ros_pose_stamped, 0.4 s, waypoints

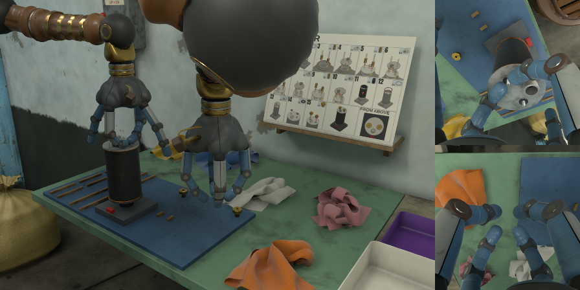R 511 -325 169, 0 0 -100, 71 70 0, 30, tips 0 -25 179, 25 0 178, 0 25 178, -25 0 178. L 522 -26 214, 0 0 -100, -97 -25 0, 9, tips 0 14 163, 116 0 177, 0 -14 163, -115 0 177. Base. Camera -64 -776 540, 74 58 -33, 61 -79 0
right_pose: {position: {x: 0.5106, y: -0.3248, z: 0.1693}, orientation: {x: 0.385, y: 0.923, z: 0.001, w: 0.000}}
right_gripper: {position: 0.0303}
right_thumb: {thumb_x: 0.0000, thumb_y: -0.0252, thumb_z: 0.1787}
right_index: {index_x: 0.0246, index_y: 0.0002, index_z: 0.1781}
right_middle: {middle_x: 0.0003, middle_y: 0.0247, middle_z: 0.1782}
right_ring: {ring_x: -0.0246, ring_y: -0.0004, ring_z: 0.1785}
left_pose: {position: {x: 0.5216, y: -0.0259, z: 0.2135}, orientation: {x: 0.792, y: -0.611, z: 0.000, w: 0.001}}
left_gripper: {position: 0.0087}
left_thumb: {thumb_x: 0.0000, thumb_y: 0.0141, thumb_z: 0.1633}
left_index: {index_x: 0.1159, index_y: 0.0002, index_z: 0.1773}
left_middle: {middle_x: -0.0001, middle_y: -0.0142, middle_z: 0.1632}
left_ring: {ring_x: -0.1155, ring_y: -0.0001, ring_z: 0.1766}
base: {forward: 0.0000, left: 0.0000, turn_left: 0.000}

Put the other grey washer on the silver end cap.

right_pose: {position: {x: 0.5106, y: -0.3249, z: 0.1693}, orientation: {x: 0.385, y: 0.923, z: 0.000, w: 0.000}}
right_gripper: {position: 0.0320}
right_thumb: {thumb_x: 0.0000, thumb_y: -0.0260, thumb_z: 0.1787}
right_index: {index_x: 0.0246, index_y: 0.0003, index_z: 0.1781}
right_ring: {ring_x: -0.0256, ring_y: -0.0004, ring_z: 0.1785}
left_pose: {position: {x: 0.5215, y: -0.0258, z: 0.2136}, orientation: {x: 0.791, y: -0.612, z: 0.000, w: 0.000}}
left_gripper: {position: 0.0142}
left_thumb: {thumb_x: 0.0000, thumb_y: 0.0177, thumb_z: 0.1632}
left_index: {index_x: 0.1158, index_y: 0.0002, index_z: 0.1774}
left_middle: {middle_x: -0.0001, middle_y: -0.0162, middle_z: 0.1635}
left_ring: {ring_x: -0.1156, ring_y: -0.0001, ring_z: 0.1765}
